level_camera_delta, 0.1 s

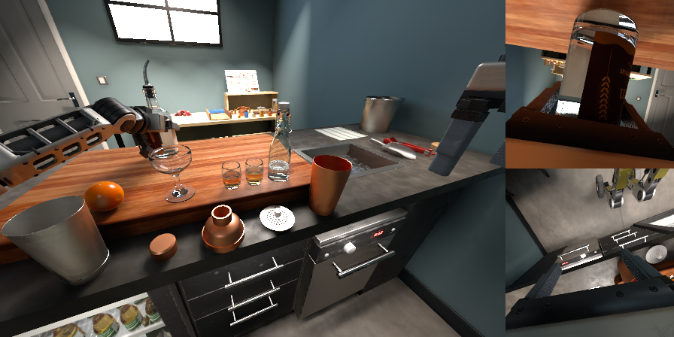R 318 107 216, 0 100 0, -98 0 -20, 110. L -316 153 575, -5 37 93, -100 0 -6, 96. Head -11 29. Camera 296, 0 48 88, 100 0 0

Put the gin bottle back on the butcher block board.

R501502491502491508500 L502501498500500499510
